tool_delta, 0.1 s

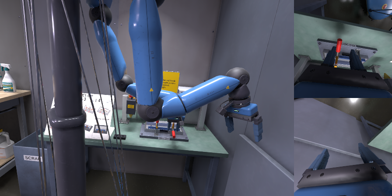R 399 248 539, 35 94 3, -45 14 88, 94. L 195 405 874, 0 93 37, -100 -1 4, 44. Base. Camera 528, 2 25 97, 100 -8 0

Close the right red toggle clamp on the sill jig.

R501500500500500500500 L512486525501494500500 B500500500
